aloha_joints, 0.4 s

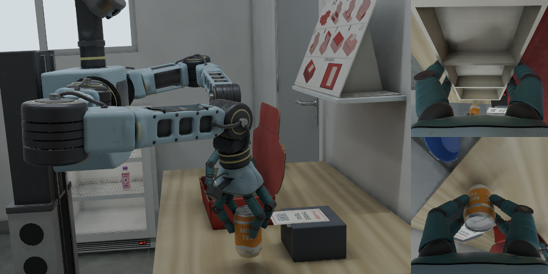R joints 83 94 -87 129 92 -74 -106, 377 -324 92, 15 18 -97, -77 64 0, 32, tips 19 -24 131, 19 24 130, -19 27 131, -19 -27 131. L joints 100 31 -104 115 -84 66 86, 383 10 90, 0 -22 -98, 100 5 -1, 103, tips 19 59 131, 19 -61 131, -19 -58 132, -19 58 132. Torso joints 657. Base. Camera 263 -1207 433, 5 98 -18, 100 -6 -5
[1.748, 0.535, -1.808, 2.013, -1.469, 1.157, 1.498, 0.92, 0.019, 0.059, 0.131, 0.019, -0.061, 0.131, -0.019, -0.058, 0.132, -0.019, 0.058, 0.132, 1.456, 1.649, -1.521, 2.257, 1.597, -1.292, -1.849, 0.29, 0.019, -0.024, 0.131, 0.019, 0.024, 0.130, -0.019, 0.027, 0.131, -0.019, -0.027, 0.131, 0.657, 0.000, 0.000, 0.000]

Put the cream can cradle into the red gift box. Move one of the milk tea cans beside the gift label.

[1.662, 0.498, -1.905, 1.964, -1.588, 1.052, 1.503, 0.79, 0.019, 0.047, 0.134, 0.019, -0.042, 0.135, -0.019, -0.042, 0.135, -0.019, 0.041, 0.135, 1.407, 1.643, -1.559, 2.251, 1.544, -1.221, -1.848, 0.15, 0.018, -0.017, 0.129, 0.020, 0.013, 0.127, -0.018, 0.010, 0.126, -0.018, -0.011, 0.126, 0.656, 0.000, 0.000, 0.000]
